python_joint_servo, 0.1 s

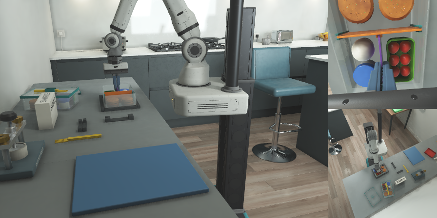R joints 7 20 134 0 25 -107, 425 -43 62, 0 0 -100, 98 18 0, 2. Torso joints 552. Base. Camera 291 1267 383, -7 -95 -32, -100 7 -2
arm.servo_j([0.118, 0.357, 2.344, 0.003, 0.440, -1.867])
arm.gripper.move(0.002)
torso.move(0.552)
base.move(0.000, 0.000, 0.000)

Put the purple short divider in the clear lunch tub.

arm.servo_j([0.118, 0.359, 2.344, 0.003, 0.437, -1.867])
arm.gripper.move(0.003)
